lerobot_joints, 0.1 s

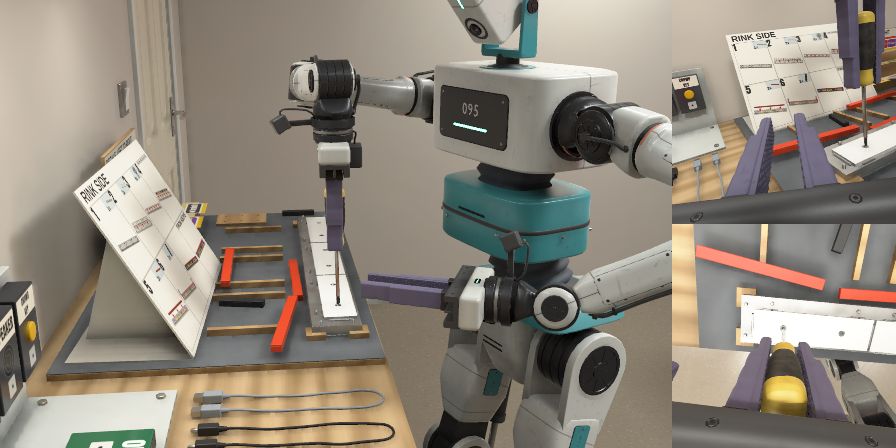R joints 99 2 -86 77 -82 97 100, 449 52 153, 0 0 -100, -41 -91 0, 29. L joints -1 82 -34 119 -135 -27 16, 466 213 130, 69 -72 0, -72 -69 0, 24. Torso joints 399. Base. Camera 972 1128 531, -42 -86 -28, -90 44 -1
{"right_j1.pos": 99.2, "right_j2.pos": 1.8, "right_j3.pos": -85.5, "right_j4.pos": 76.5, "right_j5.pos": -82.0, "right_j6.pos": 96.8, "right_j7.pos": 100.1, "right_grip.pos": 22, "left_j1.pos": -1.3, "left_j2.pos": 82.4, "left_j3.pos": -34.3, "left_j4.pos": 119.3, "left_j5.pos": -134.7, "left_j6.pos": -27.0, "left_j7.pos": 16.5, "left_grip.pos": 19, "t1.pos": 399.1, "forward.pos": 0.0, "left.pos": 0.0, "turn_left.pos": 0.0}

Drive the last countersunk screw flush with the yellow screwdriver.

{"right_j1.pos": 98.6, "right_j2.pos": 1.3, "right_j3.pos": -84.7, "right_j4.pos": 76.1, "right_j5.pos": -82.8, "right_j6.pos": 97.5, "right_j7.pos": 76.2, "right_grip.pos": 15, "left_j1.pos": -1.3, "left_j2.pos": 82.4, "left_j3.pos": -34.4, "left_j4.pos": 119.3, "left_j5.pos": -134.7, "left_j6.pos": -27.1, "left_j7.pos": 16.5, "left_grip.pos": 19, "t1.pos": 399.2, "forward.pos": 0.0, "left.pos": 0.1, "turn_left.pos": 0.0}
